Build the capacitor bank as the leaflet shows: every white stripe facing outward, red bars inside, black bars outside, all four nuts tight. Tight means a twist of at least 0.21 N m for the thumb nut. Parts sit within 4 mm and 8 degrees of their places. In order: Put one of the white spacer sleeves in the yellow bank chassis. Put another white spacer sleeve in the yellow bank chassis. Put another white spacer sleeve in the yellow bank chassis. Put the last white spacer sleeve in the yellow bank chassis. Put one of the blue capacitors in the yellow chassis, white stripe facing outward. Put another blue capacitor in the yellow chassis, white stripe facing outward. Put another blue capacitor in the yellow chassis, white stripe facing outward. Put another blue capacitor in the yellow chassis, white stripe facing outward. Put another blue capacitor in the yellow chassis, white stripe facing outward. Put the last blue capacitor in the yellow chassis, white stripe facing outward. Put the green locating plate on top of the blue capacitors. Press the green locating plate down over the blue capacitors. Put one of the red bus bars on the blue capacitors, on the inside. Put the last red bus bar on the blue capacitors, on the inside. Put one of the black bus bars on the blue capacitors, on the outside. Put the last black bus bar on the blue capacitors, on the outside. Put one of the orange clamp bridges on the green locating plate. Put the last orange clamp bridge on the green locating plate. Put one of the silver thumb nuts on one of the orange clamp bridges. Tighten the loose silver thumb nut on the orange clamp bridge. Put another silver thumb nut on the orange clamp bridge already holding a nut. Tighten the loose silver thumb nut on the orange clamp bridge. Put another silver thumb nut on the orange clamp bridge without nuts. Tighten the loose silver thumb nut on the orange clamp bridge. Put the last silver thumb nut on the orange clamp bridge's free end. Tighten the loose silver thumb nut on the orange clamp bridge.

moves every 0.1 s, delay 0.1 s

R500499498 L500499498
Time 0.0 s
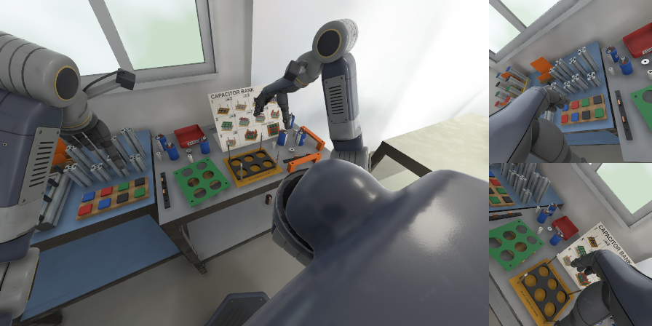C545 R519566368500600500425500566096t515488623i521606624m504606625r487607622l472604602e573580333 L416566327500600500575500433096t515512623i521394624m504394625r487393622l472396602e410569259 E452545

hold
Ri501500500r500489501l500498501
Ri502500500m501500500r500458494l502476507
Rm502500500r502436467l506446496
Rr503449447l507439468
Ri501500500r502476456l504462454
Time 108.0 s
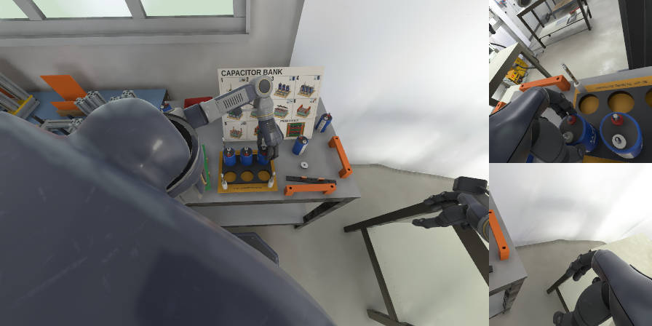C560 R611602277493599510579500561057t515511625i524583625m506583625r490540566l478540559e608596192 L518635344490599494447500585042t515483624i524426625m506425625r490457556l478458551e444595339 E543560

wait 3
Lt501486498i499507499m500506499
Lt500497500i500502500m500502500
Lt500501500i500499500m500499500
Lt500502500i500497500m500498500
L499500500t500503500i500496500m500496500
Lt500504500i500494500m500494500r500501501l500500501
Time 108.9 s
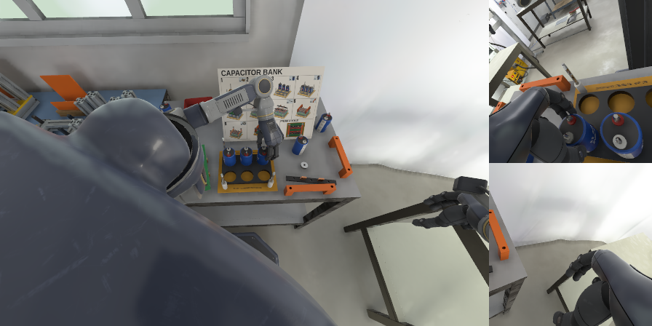C560 R611602277493599510579500561057t515511625i524583625m506583625r490540566l478540559e608596192 L518635344490599494447500585048t515486624i524423625m506422625r490457556l478458551e444595339 E543560

Lt500504500i500495500r500502504l500501503
Lr500501503l501503504
Lr500502506l501501504
Lr500500504
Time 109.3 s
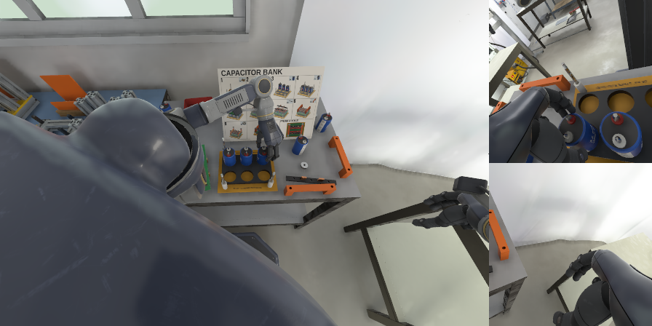C560 R611602277493599510579500561057t515511625i524583625m506583625r490540566l478540559e608596192 L517635344490599494447500585056t515489624i524418625m506417625r490459560l478461554e444595339 E543560

Lr500500504l500500502
Lr500500503l500500502
L500495498
L500484498r500500502l501500502
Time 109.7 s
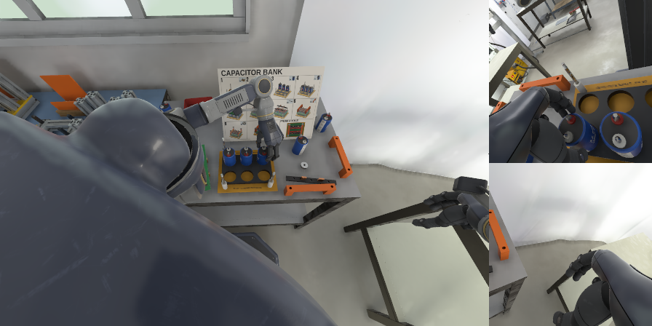C560 R611602277493599510579500561057t515511625i524583625m506583625r490540566l478540559e608596192 L518634344490599494447500585057t515490624i524418625m506417625r490459564l478460557e444594339 E543560

L501473499500499499500r500500502
L507466501500495499500r500501501l500500502
L514467505500490500500i499499500l500500501e507485511
L522475508500485501500e510486511
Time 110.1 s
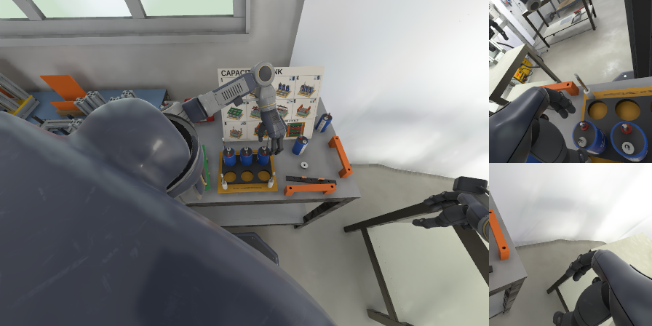C560 R611602277493599510579500561057t515511625i524583625m506583625r490540566l478540559e608596192 L522620345491599494438500578057t515490624i524418625m506417625r490460566l478460559e445589342 E543560

L526485510499482501500e512492508
L526493509499482500500
L525499509500482500500
L525502508500481500500
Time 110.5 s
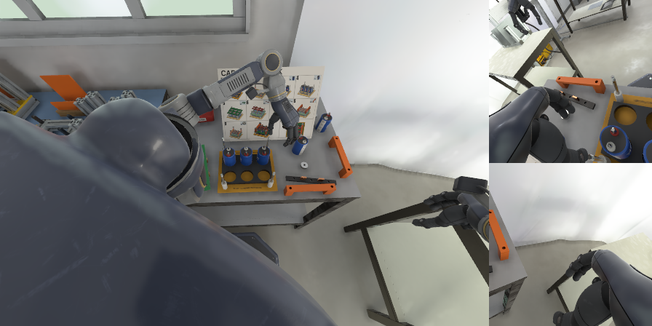C560 R611602277493599510579500561057t515511625i524583625m506583625r490540566l478540559e608596192 L532618349492599491421500561057t515490624i523417625m506417625r490460566l478460559e450588345 E543560

L525504508500481500500
L525506509500482500500
L526507510500482499500e510501502
L526508510500481499500e509500502
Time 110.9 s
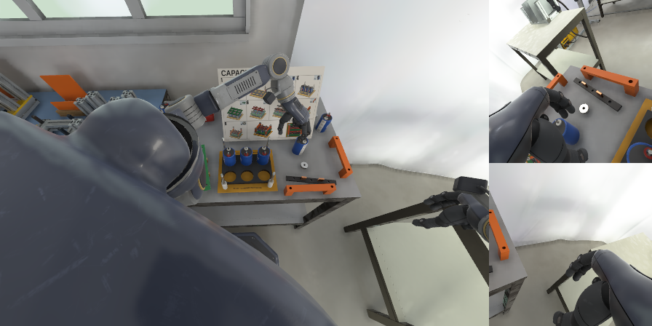C560 R611602277493599510579500561057t515511625i524583625m506583625r490540566l478540559e608596192 L544620354495599488407500537057t515490624i523417625m506417625r490460566l478460559e454589345 E543560

L525507509500482500500
L524506509500482500500
L523506509500483499500
L519506508500486499500
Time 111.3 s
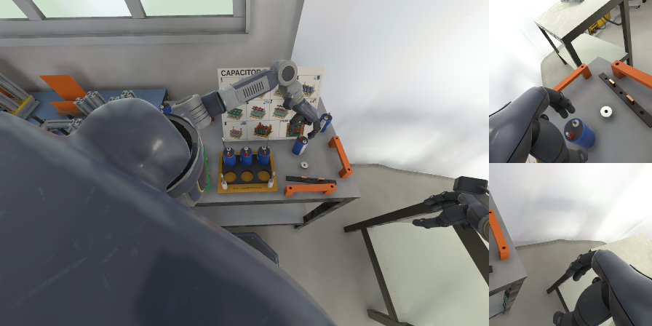C560 R611602277493599510579500561057t515511625i524583625m506583625r490540566l478540559e608596192 L555623358498599486401500511057t515490624i523417625m506417625r490460566l478460559e459589346 E543560

L514504505500490500500
L506502502501495500500
L501500500
hold
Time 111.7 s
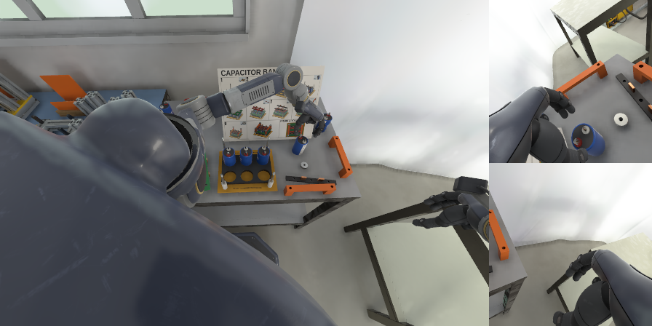C560 R611602277493599510579500561057t515511625i524583625m506583625r490540566l478540559e608596192 L559625360500599486400500501057t515490624i523417625m506417625r490460566l478460559e461589346 E543560

hold
L499508499t500504500i500496500m500495500
L499516499
L499520499
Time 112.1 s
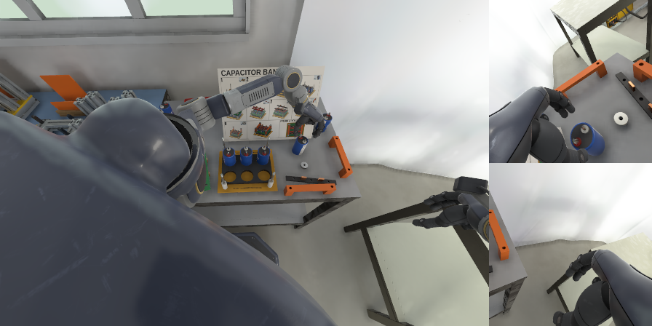C560 R611602277493599510579500561057t515511625i524583625m506583625r490540566l478540559e608596192 L559628360500599487400500502063t515492624i523414625m506414625r490460566l478460559e461591345 E543560

L499520499e500507496
L499519499e500506496
L499515500e501505497
L499508500
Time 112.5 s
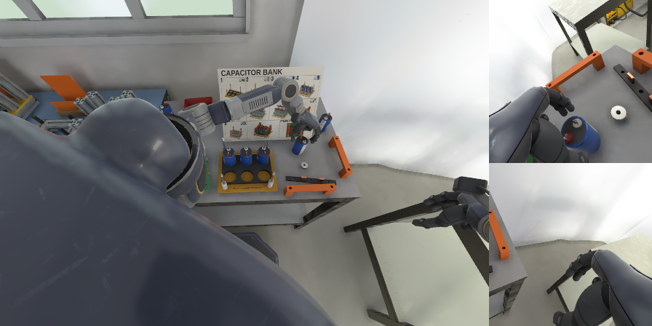C560 R611602277493599510579500561057t515511625i524583625m506583625r490540566l478540559e608596192 L559637360500599487400500502065t515493624i523413625m506413625r490460566l478460559e460594343 E543560

hold
L499499499
hold
Lt500495500i500504500m500504500
Li500505500m500505500
Lt500495500m500505500
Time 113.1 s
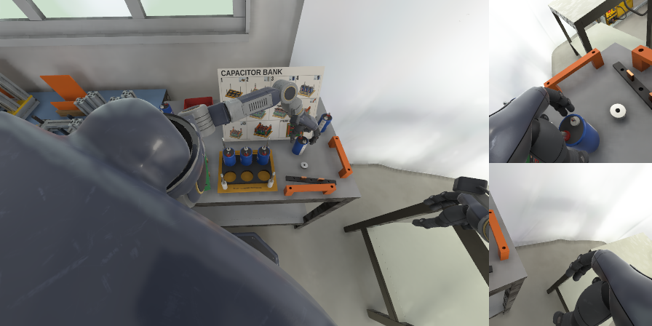C560 R611602277493599510579500561057t515511625i524583625m506583625r490540566l478540559e608596192 L559637360500599487400500502059t515490624i523416625m506416625r490460566l478460559e460595343 E543560

Lt500496500i500505500m500505500
Lt500496500i500505500m500505500
Lt500496500i500505500m500505500
Lt500496500i500505500m500505500
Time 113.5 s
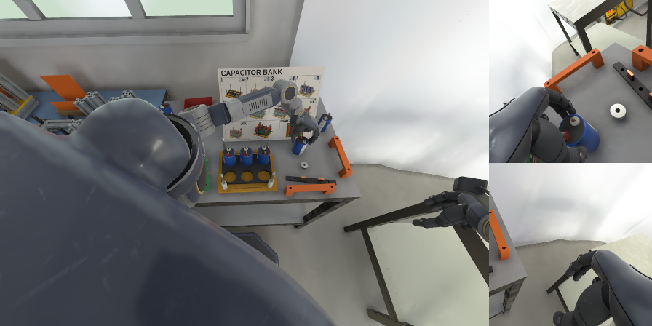C560 R611602277493599510579500561057t515511625i524583625m506583625r490540566l478540559e608596192 L559637360500599487400500502048t515485624i523422625m506422625r490460566l478460559e460595343 E543560

Lt500496500i500505500m500505500
Lt500501500i501500500m500505500
Lt500494499i500503499m500503499
Lt501485498i499506499m500505498r500500497l501500498
Lt501478496i499509498m500508497
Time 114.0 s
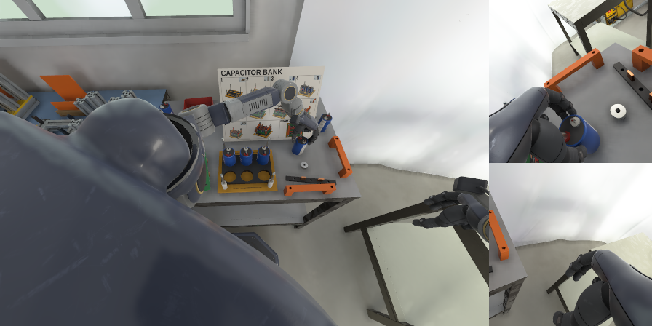C560 R611602277493599510579500561057t515511625i524583625m506583625r490540566l478540559e608596192 L559637360500599487400500502044t515484624i524425625m506425625r490460565l479460559e460595343 E543560

Lr500500497l501500497
Lt501479496i499511499m500510498r500500497
Lr500500497l500500498
Lr500500497l500500498
Li499510498m500510497r500500497l500500498
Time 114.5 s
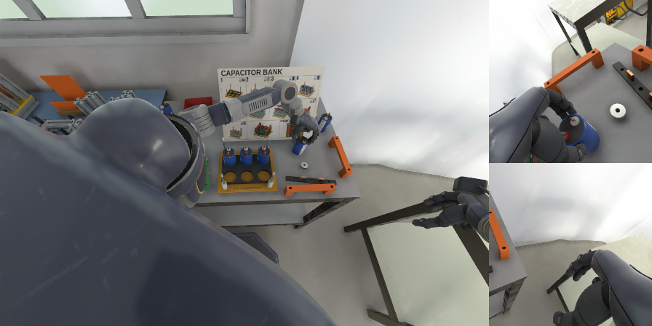C560 R611602277493599510579500561057t515511625i524583625m506583625r490540566l478540559e608596192 L559637360500599487400500502043t515483624i524426626m506425625r490460561l479460555e460595343 E543560

hold
Lr500499498l500499498
L499498499
L499490499
L497480498r499499499l500499499
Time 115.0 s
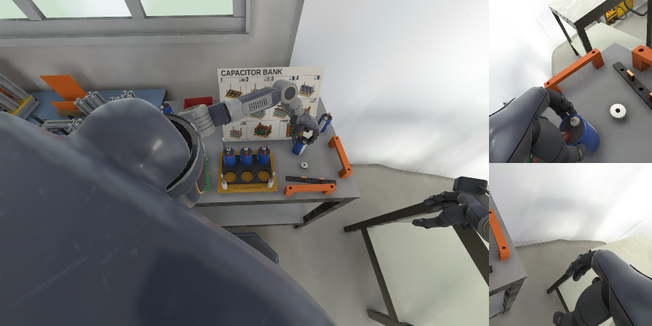C560 R611602277493599510579500561057t515511625i524583625m506583625r490540566l478540559e608596192 L559637360500599487400500502042t515483624i524426625m506425625r490460558l479459552e460594343 E543560

L488472490500503500500
L478469479500507500500
L470468474500510500500r500499499l500499499e477494499
L466469472500511500500e474493498
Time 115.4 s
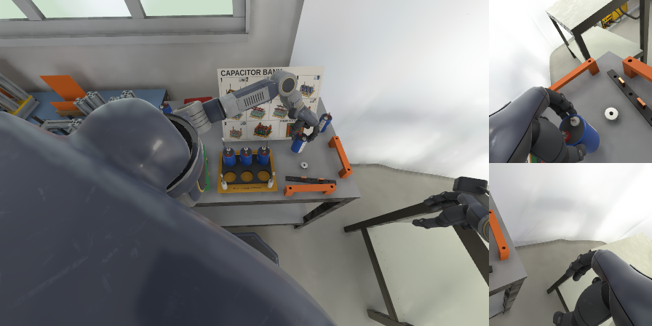C560 R611602277493599510579500561057t515511625i524583625m506583625r490540566l478540559e608596192 L550624352499599487401500510042t515483624i524426625m506425625r490459557l478458552e453592344 E543560

L466471472499511500500e477493498
L468472472499511500500r500498499e480492498
L468473472500511500500
L466478471500512501500
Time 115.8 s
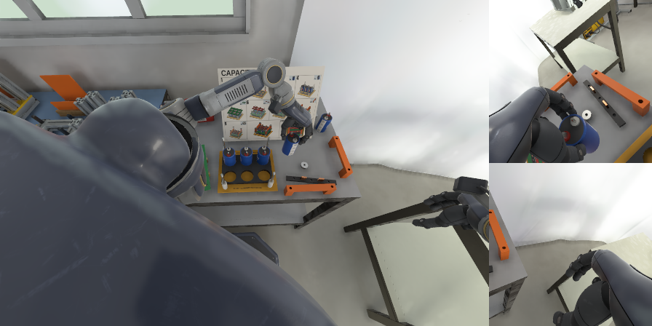C560 R611602277493599510579500561057t515511625i524583625m506583625r490540566l478540559e608596192 L538613342497599488403500524042t515483624i524426625m506425625r490457556l478458551e443589342 E543560

L466496470499512501500
L468515471499511500500e477516480
L473531476499509500500e479521475
L478538483500507501500e484522474
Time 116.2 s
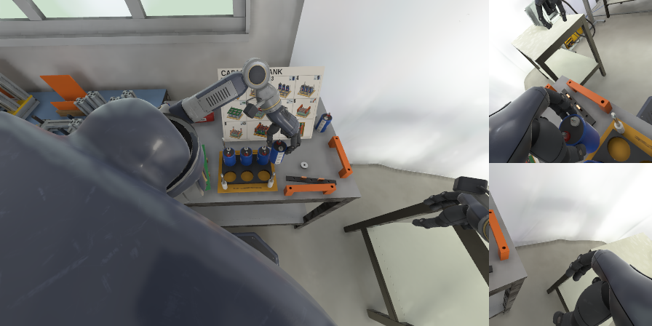C560 R611602277493599510579500561057t515511625i524583625m506583625r490540566l478540559e608596192 L524614330495599488408500540042t515483624i524426625m506425625r490457556l478458551e434595333 E543560

L484534488500505500500e488518477
L489525491500503500500
L494513495
L498504498500501500500
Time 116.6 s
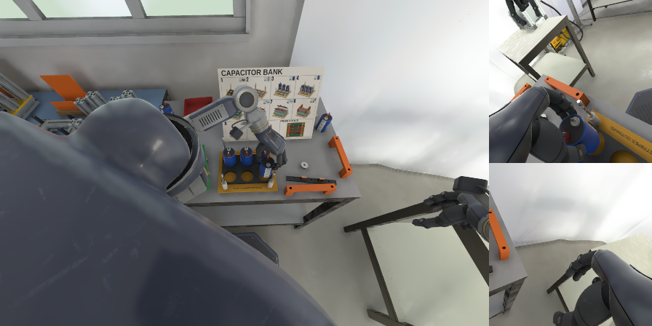C560 R611602277493599510579500561057t515511625i524583625m506583625r490540566l478540559e608596192 L518628325494599489411500545042t515483624i524426625m506425625r490457556l478458551e429601325 E543560

hold
hold
L499499499
hold
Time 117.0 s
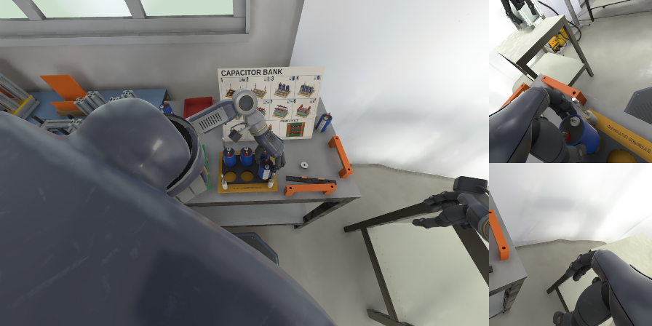C560 R611602277493599510579500561057t515511625i524583625m506583625r490540566l478540559e608596192 L518629325494599488411500546042t515483624i524426625m506425625r490457556l478458551e429601325 E543560

hold
L500501499500499500500
L500504499
L499505499501499500500
L499505499
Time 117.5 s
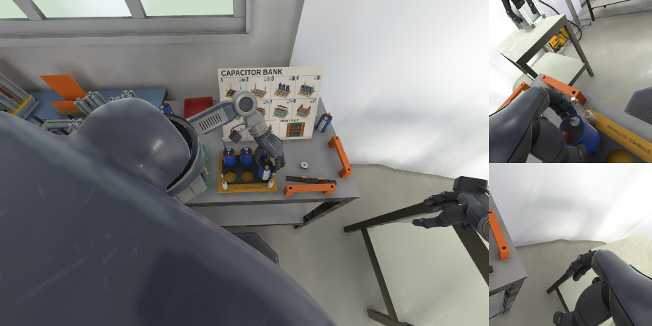C560 R611602277493599510579500561057t515511625i524583625m506583625r490540566l478540559e608596192 L518630325494599488411500545042t515483624i524426625m506425625r490457556l478458551e429602324 E543560

L499504499
L499504499
L499505499
L499505499
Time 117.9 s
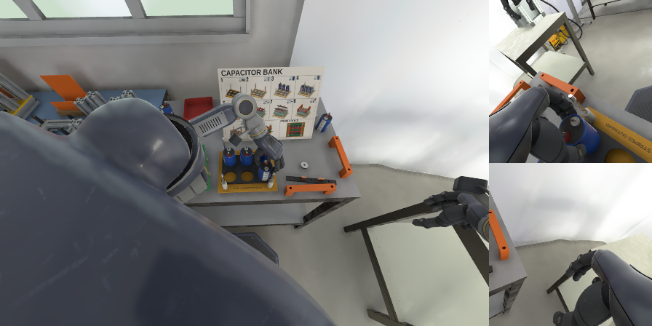C560 R611602277493599510579500561057t515511625i524583625m506583625r490540566l478540559e608596192 L518632325494599489411500545042t515483624i524426625m506425625r490457556l478458551e429603323 E543560

L499504499
L499504499
L500504500
L500502500
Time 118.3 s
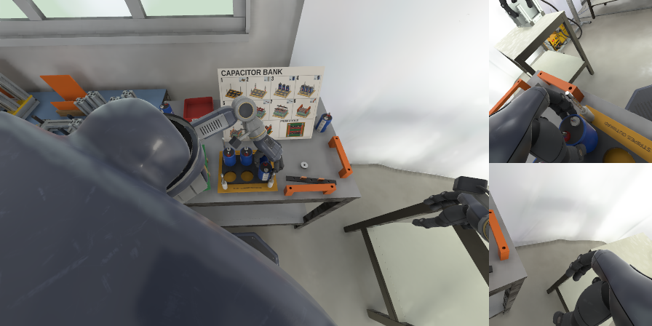C560 R611602277493599510579500561057t515511625i524583625m506583625r490540566l478540559e608596192 L518635325494599489411500545042t515483624i524426625m506425625r490457556l478458551e429604322 E543560

L499502499
L499499499
hold
hold
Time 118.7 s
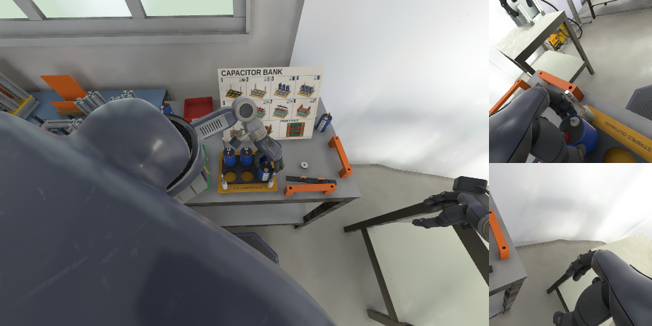C560 R611602277493599510579500561057t515511625i524583625m506583625r490540566l478540559e608596192 L518635325494599489411500545042t515483624i524426625m506425625r490457556l478458551e429604322 E543560

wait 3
L499500499t501489498i499505499m500505499
Lt501500500i500501500m500501500
Lt500502500i500499500m500499500
Lt500503500i500497500m500497500
Lt500503500i500496500m500496500
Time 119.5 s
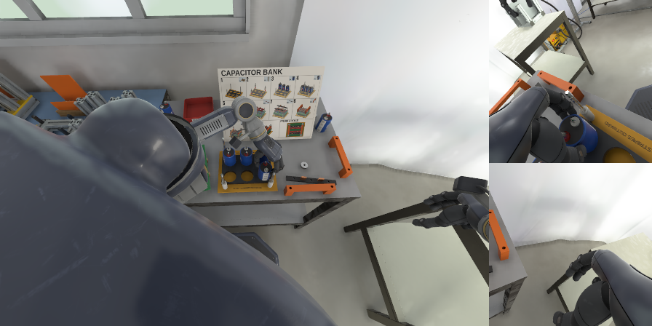C560 R611602277493599510579500561057t515511625i524583625m506583625r490540566l478540559e608596192 L518635325494599489411500545047t515486624i524424625m506423625r490457556l478458551e429604322 E543560

Lt500505500i500493500m500494500r500501502l500501501
Lt500503500r500504504l501502505
Lr500501505l500501503
Lr500501503l501502505
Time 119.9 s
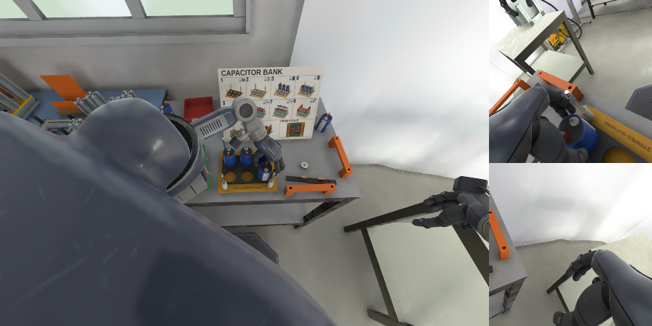C560 R611602277493599510579500561057t515511625i524583625m506583625r490540566l478540559e608596192 L518635325494599489411500545057t515489624i524418625m506418625r490459559l478459554e429604322 E543560

Lr500499504l500500503
Ll500500502
Lr500499503l500500502
L500493499r500500502
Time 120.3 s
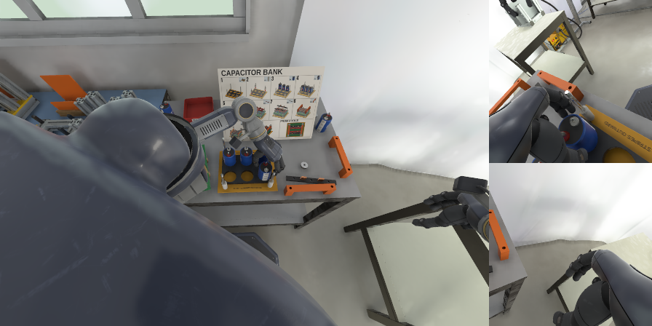C560 R611602277493599510579500561057t515511625i524583625m506583625r490540566l478540559e608596192 L518634325494599489411500545057t515490624i524417625m506417625r490458564l478460558e429604322 E543560

L500481499
L500468500r500501501l501500501
L500458500r500501501
L500453500l500501501e505477523
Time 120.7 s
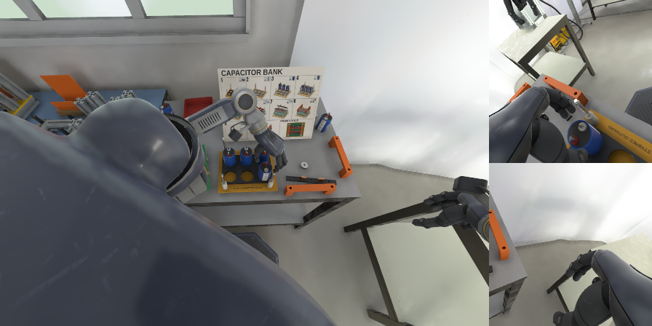C560 R611602277493599510579500561057t515511625i524583625m506583625r490540566l478540559e608596192 L518620325494599489411500545057t515490624i524417625m506417625r490459565l479460559e430599327 E543560

L499452500r500501501l500501501e505474524
L499457499e505476520
L499467498e504481515
L499480498
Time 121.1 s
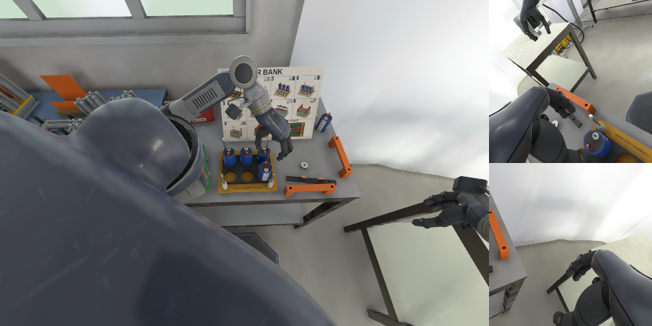C560 R611603277493599510579500561057t515511625i524583625m506583625r490540566l478540559e608596192 L518604325494599489411500545057t515490624i524417625m506417625r490460566l479461560e432589336 E543560

L499492499
L499498499
hold
hold
B500499504
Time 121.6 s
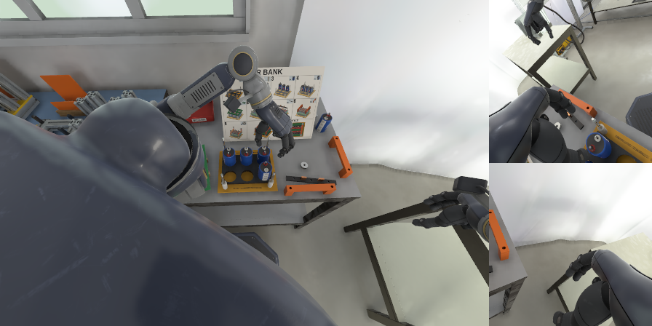C560 R611602277493599510579500561057t515511625i524583625m506583625r490540566l478540559e608596192 L518602325494599489411500545057t515490624i524417625m506417625r490460566l479461560e432588337 E543560

B501497516
B501494532
B502490547
B502488558
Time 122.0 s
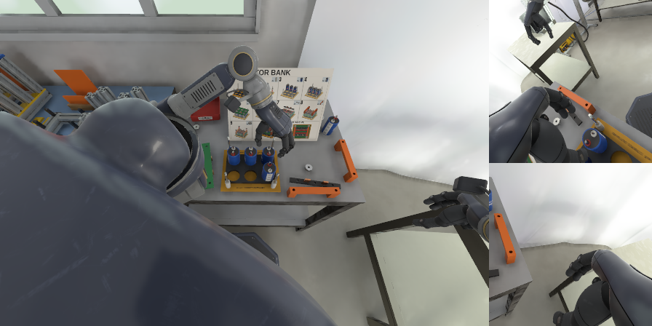C560 R611602277493599510579500561057t515511625i524583625m506583625r490540566l478540559e608596192 L518602325494599489411500545057t515490624i524417625m506417625r490460566l479461560e433588337 E543560

B503487565
B503486567
B503487565
B502489558
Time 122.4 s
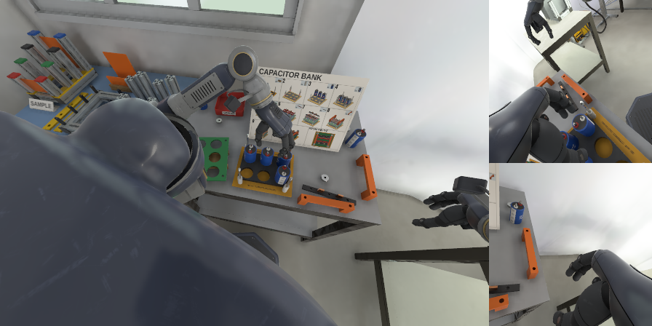C560 R611603277493599510579500561057t515511625i524583625m506583625r490540566l478540559e606596190 L518602325494599489411500545057t515490624i524417625m506417625r490460566l479461560e434588339 E543560

B502491547
B501493533
B501496517
B501498510
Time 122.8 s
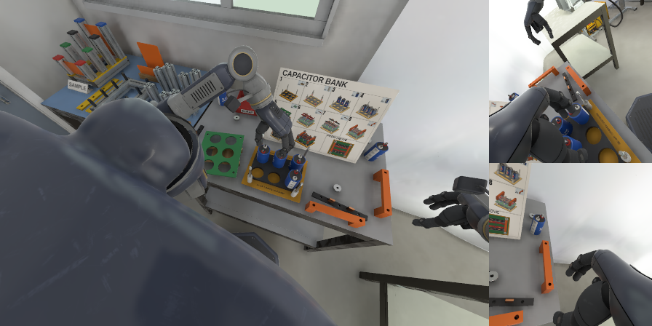C560 R611602277493599510579500561057t515511625i524583625m506583625r490540566l478540559e608596192 L518602325494599489411500545057t515490624i524417625m506417625r490460566l479461560e432588337 E543560

B502497518
B504495534
B507492549
B508491560
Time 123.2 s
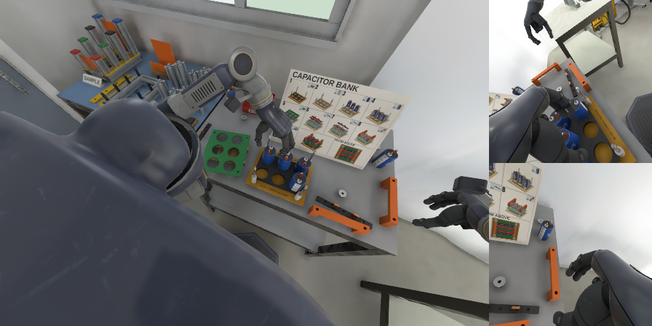C560 R611602277493599510579499561057t515511625i524583625m506583625r490540566l478540559e608596193 L518602325494599489411500545057t515490624i524417625m506417625r490460566l479461560e433588337 E543560

B509490567
B509489568
B509489565
B507491557
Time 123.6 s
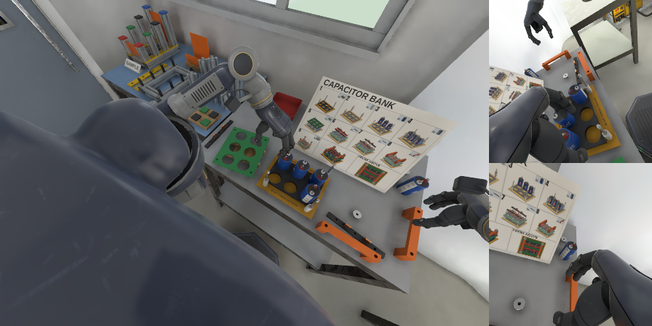C560 R611602277493599510579500561057t515511625i524583625m506583625r490540566l478540559e608596192 L518602325494599489411500545057t515490624i524417625m506417625r490460566l479461560e432588337 E543560

B506493546
B504495531
B502498515
hold
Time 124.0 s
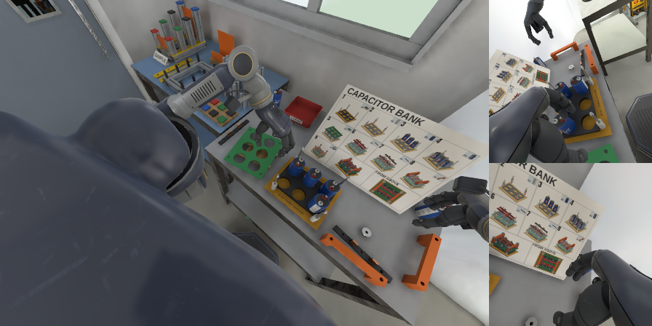C560 R611603277493599510579500561057t515511625i524583625m506583625r490540566l478540559e608596192 L518602325494599489411500545057t515490624i524417625m506417625r490460566l479461560e432588337 E543560

hold
hold
hold
hold
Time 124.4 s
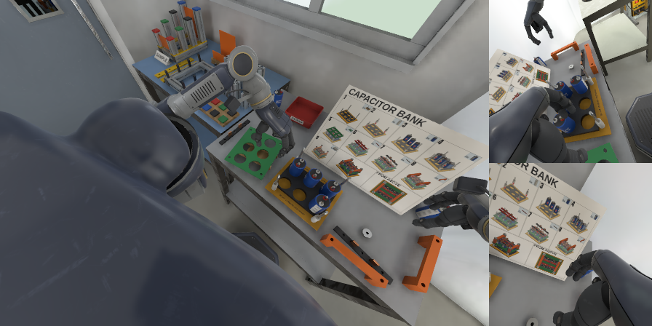C560 R611602277493599510579500561057t515511625i524583625m506583625r490540566l478540559e608596192 L518602325494599489411500545057t515490624i524417625m506417625r490460566l479461560e432588337 E543560

E495501
E474502
E442504
E411505
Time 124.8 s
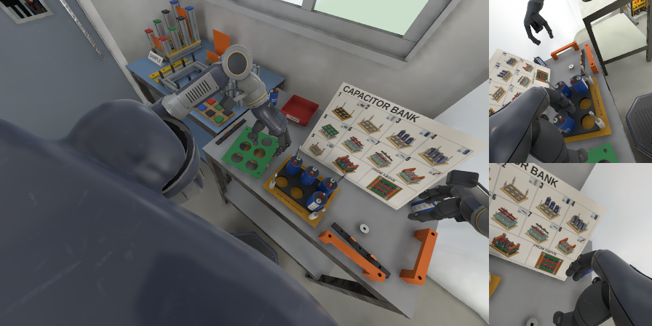C560 R607602288492599509573500568057t515511625i524583625m506583625r490540566l478540559e611596203 L509602327495599489407500536057t515490624i524417625m506417625r490460566l479461560e423588330 E538560

E393506
E395506
E417505
E450503
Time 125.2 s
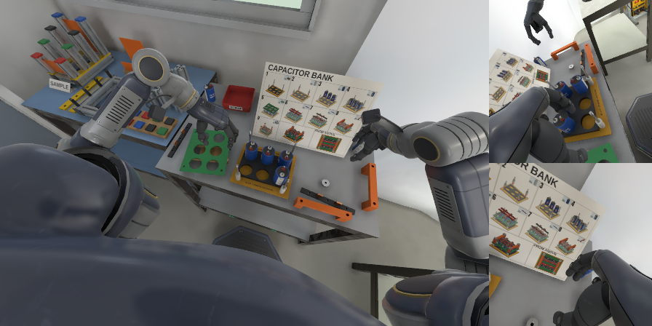C562 R571602331488599505534500594057t515511625i524583625m506583625r490540566l478540559e614596257 L467602322501599488400500490057t515490624i524417625m506417625r490460566l479461560e388588286 E511562

hold
hold
hold
hold
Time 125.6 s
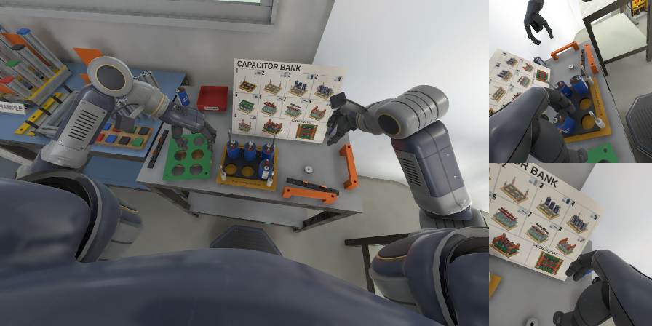C562 R567602334488599504530500595057t515511625i524583625m506583625r490540566l478540559e613596263 L463602320502599488401500485057t515490624i524417625m506417625r490460566l479461560e386587280 E508562

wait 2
R508504506500498500500t500496500i500505500m500504500
R517510515500496500500
R526515525500495500500
R531519532500493501500
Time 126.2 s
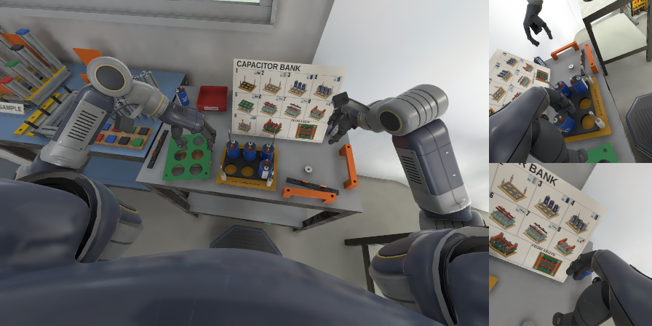C562 R571605339488599503526500597064t515507625i524587625m507586625r490540566l478540559e613597261 L463602320502599488401500485057t515490624i524417625m506417625r490460566l479461560e386587280 E508562

R534521536501492501500m500501500e501500498
R535521536501493500500e501497503
R536519535501493500500e501495508
R536518534501492500500
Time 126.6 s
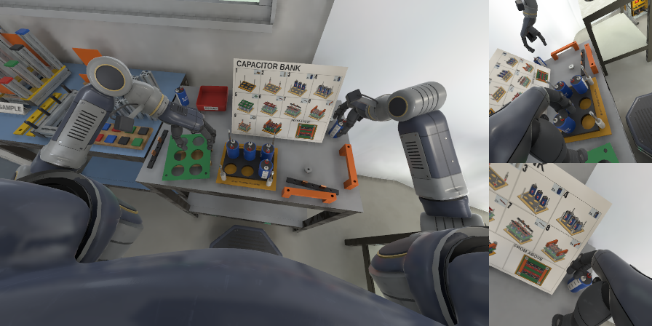C562 R588615357487599501514501599066t515507625i524587625m507587625r490540566l478540559e613596262 L463602320502599488401500485057t515490624i524417625m506417625r490460566l479461560e386587280 E508562

R536518534501492500500
R535518534501493500500
R529516529501494500500
R521512522501495500500
